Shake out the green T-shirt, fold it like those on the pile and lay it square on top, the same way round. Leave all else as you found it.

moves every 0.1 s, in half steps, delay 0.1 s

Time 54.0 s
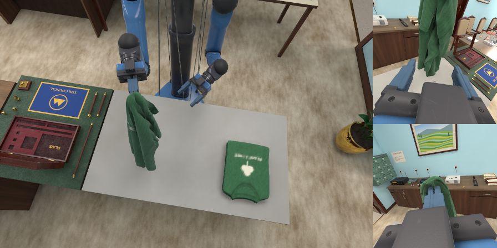C568 R469662335513503401401500487002e459735421 L512731375428525435433500574080e558765476

R487500489500520500500 L465500490498492504500
R488500491498520501500 L464500489498492504500
R488500491498520501500 L463500491497492502500
R489502493500518500500 L463500491497492502500
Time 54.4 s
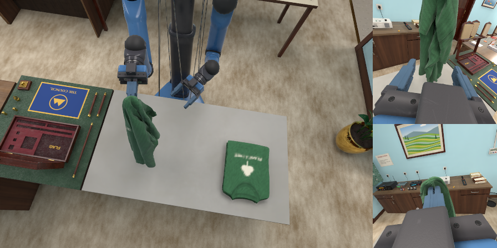C568 R467663333498503400400499502002e463735421 L504731372432522430429500570080e559765476

R490500494500518500500 L463500491498492504500
R488500495500520500500 L462500494498492504500
R489500497499520498500 L461500497497492502500
R490500499500518500500 L465500499498494501500
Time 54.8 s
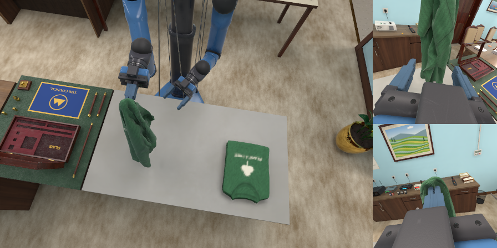C568 R464663331483503401401500517002e467734421 L495732370436519426424500565080e559765475

R491500500500516500500 L468498500498494501500
R494500501500512500500 L475498500
R496500500498508501500 L484498500499498503500
L492498502
